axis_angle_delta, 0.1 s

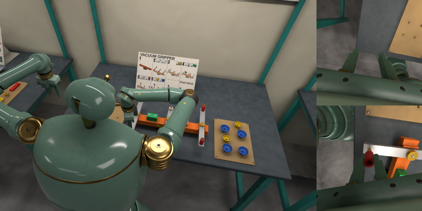R 331 -41 161, 0 0 -100, 94 34 0, 21. L 391 402 242, 0 0 -100, -1 -100 0, 45. Base. Camera -317 -293 1019, 68 11 -72, 18 -98 3

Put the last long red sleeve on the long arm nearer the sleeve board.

right position: 0.0 0.0 -0.3; rotation: -0.79 0.44 -0.43 0.1; gripper: 1.1
left position: 0.0 0.0 0.0
base: 0.0 0.0 0.0
